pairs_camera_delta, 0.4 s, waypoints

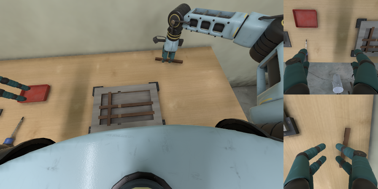R 144 -212 612, -1 41 91, 8 -91 41, 24, tips 19 -20 131, 19 20 131, -19 21 131, -19 -20 131. L -438 0 326, 0 41 91, 100 -9 4, 112, tips 19 66 131, 19 -66 131, -19 -66 131, -19 66 131. Base. Head -6 66. Camera 557, 0 -41 -91

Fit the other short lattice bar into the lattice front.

R: position x=+40 y=-33 z=+50 rotation rx=+0.4 ry=+1.5 rz=+2.9 thumb thumb_x=+0 thumb_y=+0 thumb_z=+0 index index_x=+0 index_y=+0 index_z=+0 middle middle_x=+0 middle_y=+1 middle_z=+0 ring ring_x=+0 ring_y=+0 ring_z=+0 | L: position x=+0 y=+0 z=+0 | base forward=+0 left=+0 turn_left=+0.0 | head pan=+0.2 tilt=-0.1
